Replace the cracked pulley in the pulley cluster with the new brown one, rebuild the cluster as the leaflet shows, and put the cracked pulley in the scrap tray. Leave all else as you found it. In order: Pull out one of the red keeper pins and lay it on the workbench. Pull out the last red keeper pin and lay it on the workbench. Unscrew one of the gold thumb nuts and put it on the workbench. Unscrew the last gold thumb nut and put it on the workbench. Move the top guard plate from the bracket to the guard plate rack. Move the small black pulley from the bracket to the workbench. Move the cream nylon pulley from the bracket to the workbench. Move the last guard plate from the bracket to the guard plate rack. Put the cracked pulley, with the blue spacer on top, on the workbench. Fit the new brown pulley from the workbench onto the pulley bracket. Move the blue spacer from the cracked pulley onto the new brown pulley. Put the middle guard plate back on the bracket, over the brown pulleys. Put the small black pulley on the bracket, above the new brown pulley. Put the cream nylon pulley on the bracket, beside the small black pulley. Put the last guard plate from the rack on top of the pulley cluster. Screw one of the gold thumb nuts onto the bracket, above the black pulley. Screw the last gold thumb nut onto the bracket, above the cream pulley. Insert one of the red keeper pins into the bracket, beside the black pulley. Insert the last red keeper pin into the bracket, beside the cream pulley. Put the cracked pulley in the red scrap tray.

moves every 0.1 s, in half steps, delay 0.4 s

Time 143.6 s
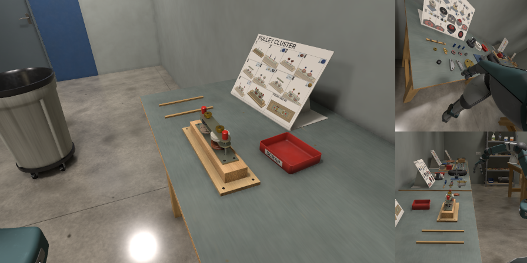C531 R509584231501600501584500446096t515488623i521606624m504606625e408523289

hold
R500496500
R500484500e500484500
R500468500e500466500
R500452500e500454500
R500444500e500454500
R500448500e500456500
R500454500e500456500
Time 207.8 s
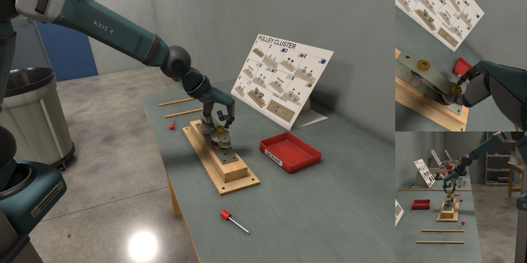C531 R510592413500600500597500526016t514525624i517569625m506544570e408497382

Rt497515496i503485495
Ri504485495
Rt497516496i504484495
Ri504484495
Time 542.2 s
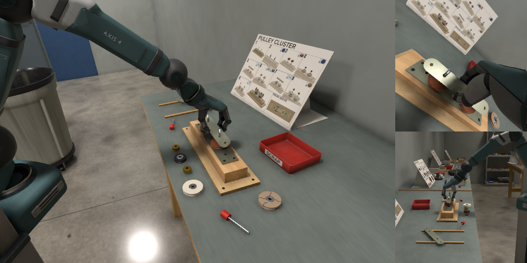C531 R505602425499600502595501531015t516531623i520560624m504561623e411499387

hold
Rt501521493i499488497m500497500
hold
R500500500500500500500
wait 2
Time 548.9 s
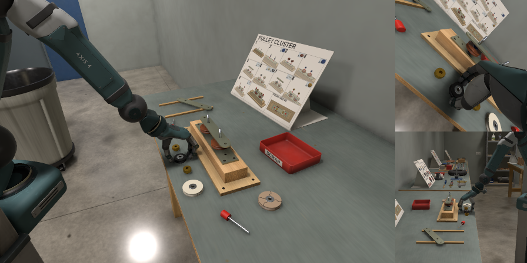C531 R477620418501600501593499536044t515517624i521576625m504575625e404496386

Rt500499500i500501500m500495500
Rt500503500i500498500m500499500
Rt501510498i500495499m500499499
Rt501517497i500491498m500497498
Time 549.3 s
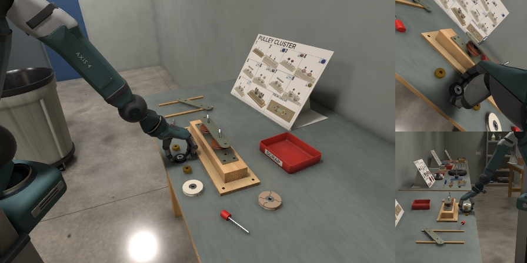C531 R477620418501600501593499536035t515520624i521571625m504569625e404496386

Ri500491498
Rt501516497i500489498m501494499
hold
hold
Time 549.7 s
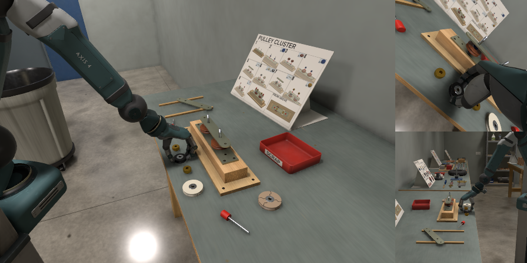C531 R477620418501600501593499536034t515521624i521571625m504569625e404496386

Rm500494498
hold
hold
hold
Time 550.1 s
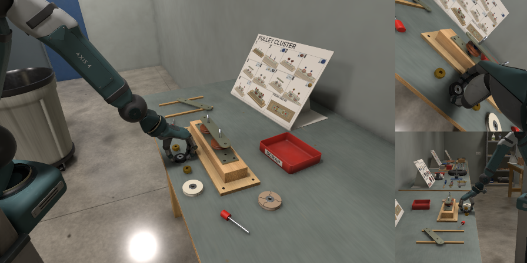C531 R477620418501600501593499536033t515522624i521570625m504569626e404496386

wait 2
R500480500499500503500
R500458500
R500440500
R501436502
R505430504
R510426506
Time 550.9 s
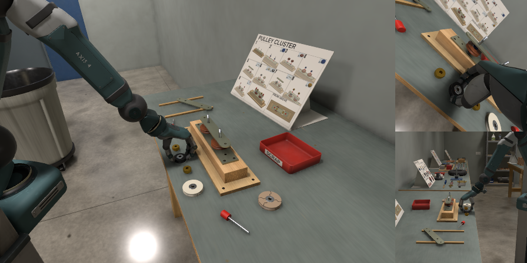C531 R477619418500600500593500536033t515522624i521570625m504568625e403495385

R514424513500498500500
R521426521500496500500
R526426527
R533430530500496500500
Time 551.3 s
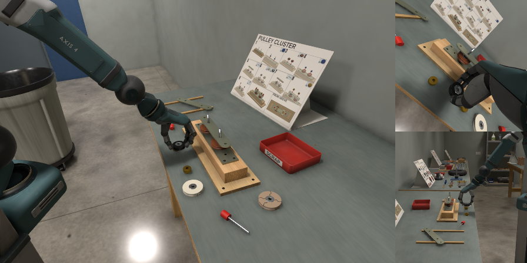C531 R478606419500600500593500536033t515522624i521570625m504568625e394492382

R544444538500496500500
R554462543500496500500
R561480544500496500500
R561492539
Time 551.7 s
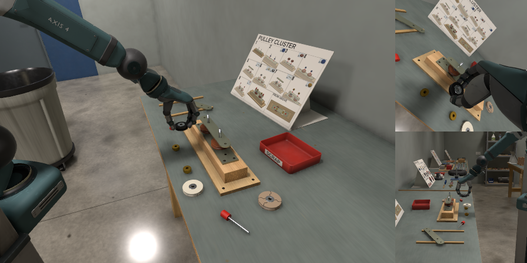C531 R482591422500600500592500538033t515522624i521570625m504568625e388490379

R559504536500498500500
R551514531
R532530521
R510538510
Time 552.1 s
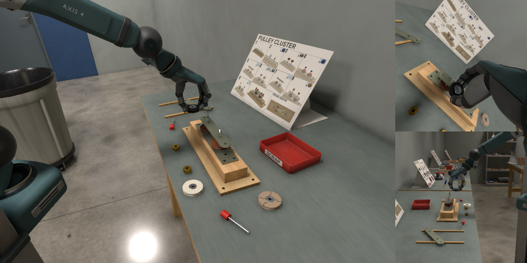C531 R493582431500600500591501541033t515522624i521570625m504568625e397493384

R499528503
hold
hold
hold
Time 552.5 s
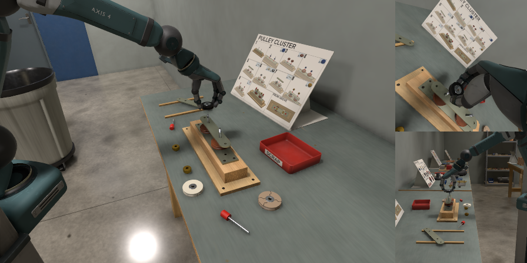C531 R502585437499600500591501542033t515522624i521570625m504568625e404496388

hold
R497500499
hold
R498502501
hold
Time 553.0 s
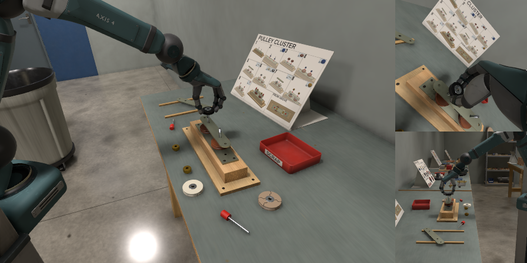C531 R502588437500600500591500542033t515522624i521570625m504568625e406497388

R498504501
R497504499
R497506499
R500506500
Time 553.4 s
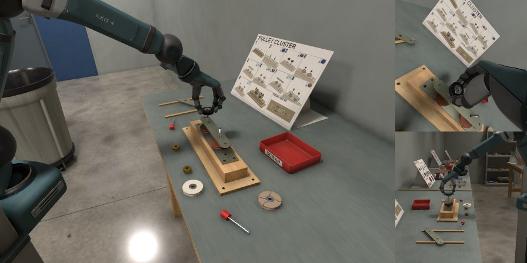C531 R502589437500600500591500542033t515522624i521570625m504568625e405497388

R501506502500500500500
R500500500
hold
hold
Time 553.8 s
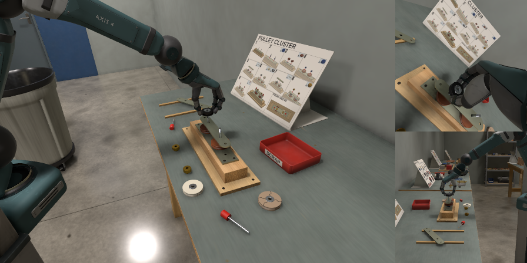C531 R501590437500600500591500542033t515522624i521570625m504568625e406497388

hold
hold
hold
hold
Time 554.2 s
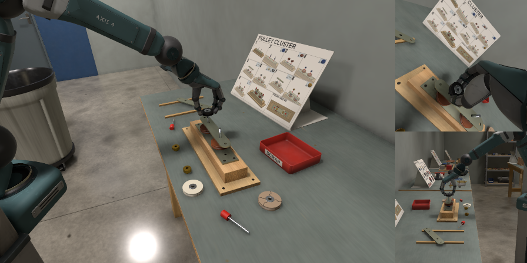C531 R501590437500600500591500542032t515522624i521570625m504568625e406497388

R501500502
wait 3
R499500498
R499502498t503516496
R500504500
R500506500
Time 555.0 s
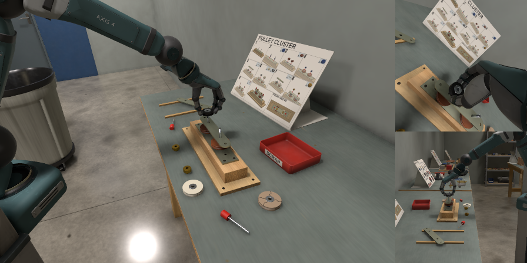C531 R502590437500600500591500542033t515522624i521570625m504568625e406497389

R500508500
R500506500
R500506500t501515497i499489497
R500508500
